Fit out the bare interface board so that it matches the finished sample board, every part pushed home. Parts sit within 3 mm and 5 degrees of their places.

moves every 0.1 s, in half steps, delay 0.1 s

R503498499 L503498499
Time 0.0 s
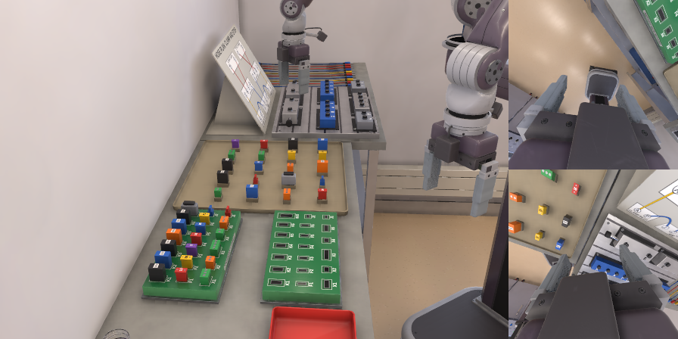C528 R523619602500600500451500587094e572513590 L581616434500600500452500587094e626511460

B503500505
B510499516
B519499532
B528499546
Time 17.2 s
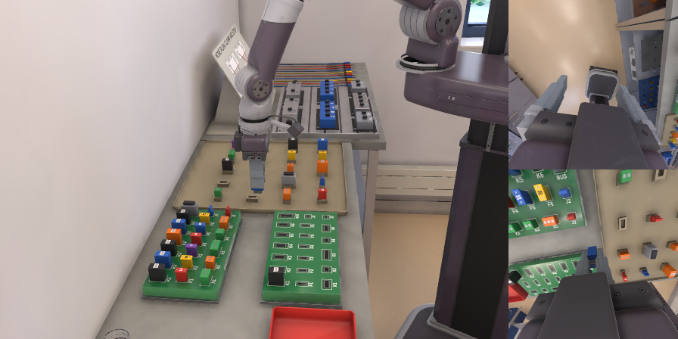C528 R497638490500600501512499599015e531521507 L604616383500600500419500559094e634511425

R519498399
R519498399
R517498398
R517498398
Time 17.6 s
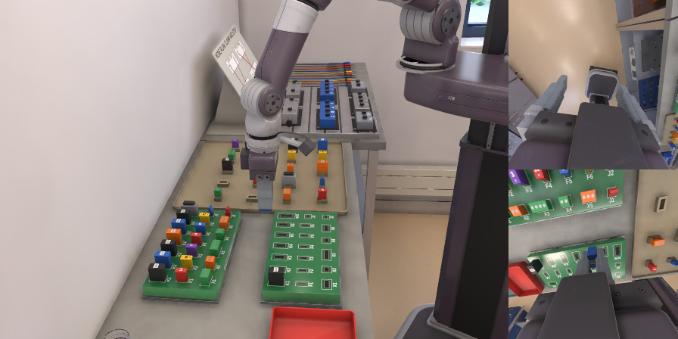C528 R501637465500600501512499599015e537526491 L605616383500600500419500559094e634511426

R518500401
R518502403
R514512410
R512526424
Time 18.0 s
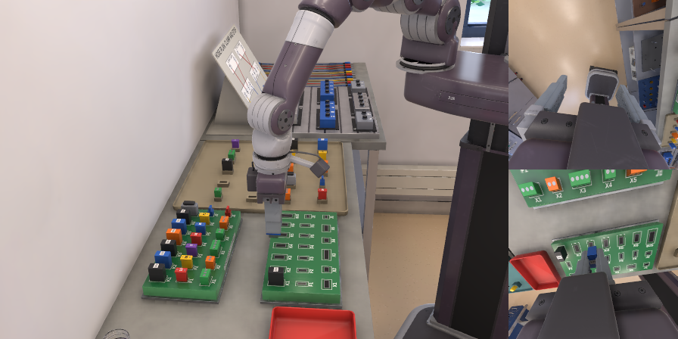C528 R504638445500600501512499599015e541534480 L605616383500600500419500559094e634511426

R508534453
R505534480
R502524495
R502514501
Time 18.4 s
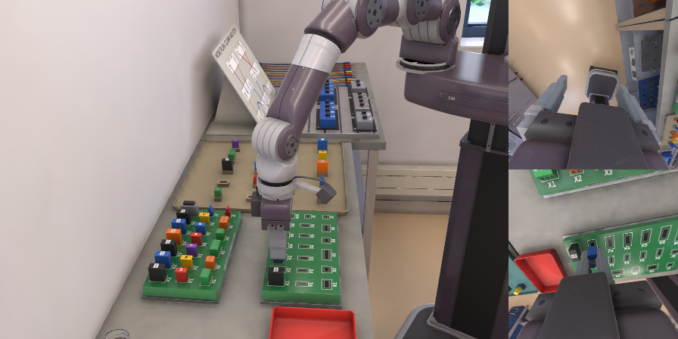C528 R505645438500600501512499599015e542541477 L605616383500600500419500559094e634511426

hold
hold
hold
R501504503
R499512502
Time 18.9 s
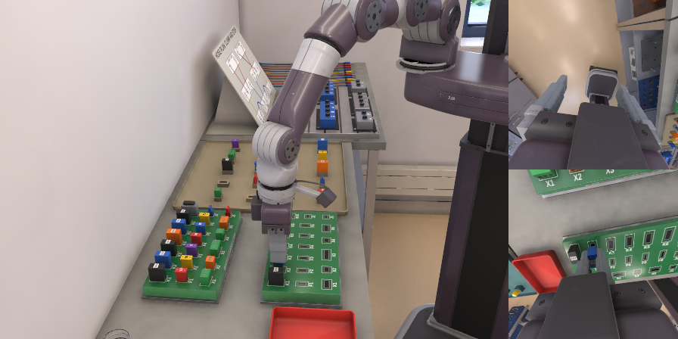C528 R505646438500600500512500599015e542543477 L605616383500600500419500559094e634511426

R499518502
R501518503
R504520502
R504526502
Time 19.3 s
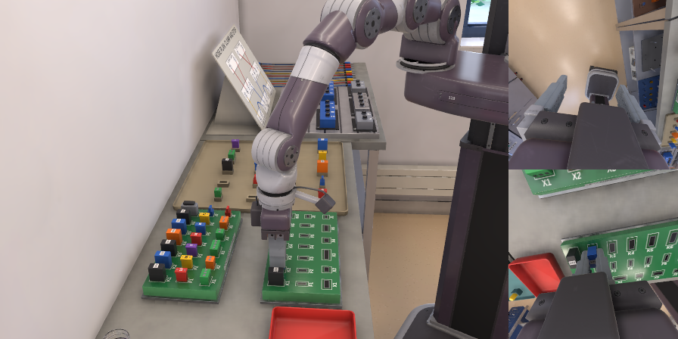C528 R505650438500600500512500599015e541546476 L605616383500600500419500559094e634511426

R504522502
hold
R504508502
R504502502
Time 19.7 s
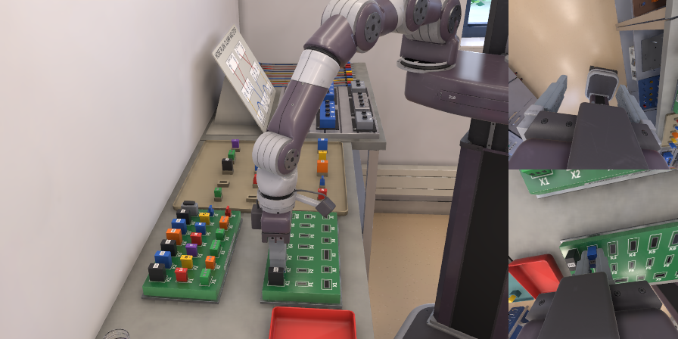C528 R505651438500600500512500599015e541548476 L605616383500600500419500559094e634512425

hold
R504500502
hold
hold
R504500502500502500515
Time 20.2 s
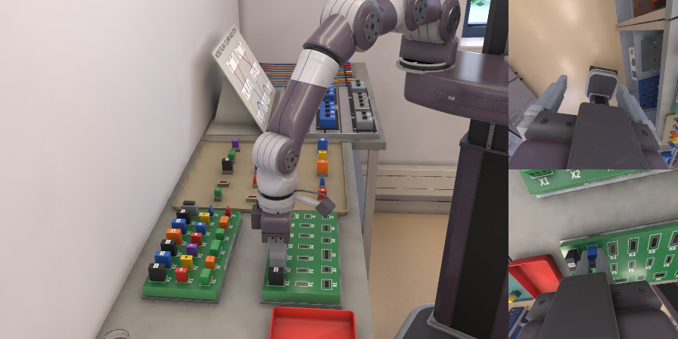C528 R505651438500600500512500599015e541547476 L605616383500600500419500559094e634511426

hold
R504500502500500500500
hold
hold
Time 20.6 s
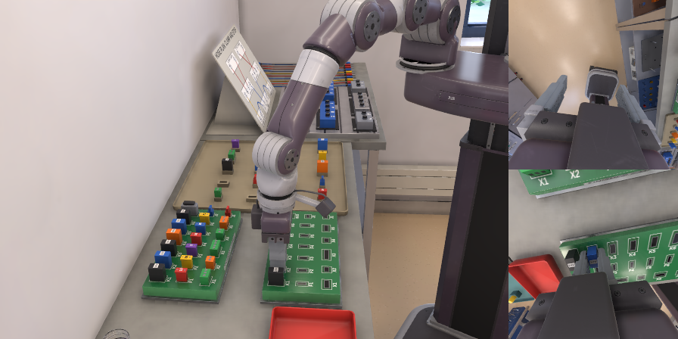C528 R505651438500600500512500599030e541547476 L605616383500600500419500559094e634511426

hold
R502494501
R502472501
R501450507
R496450533
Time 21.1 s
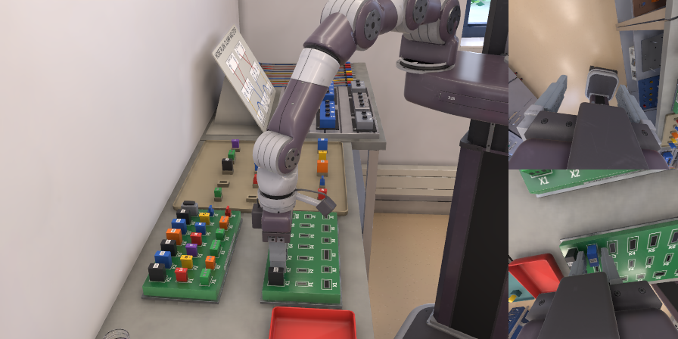C528 R505649438500600500512500599030e541545476 L605616383500600500419500559094e634511426

R488466565
R480480588
R475490599
R475496603
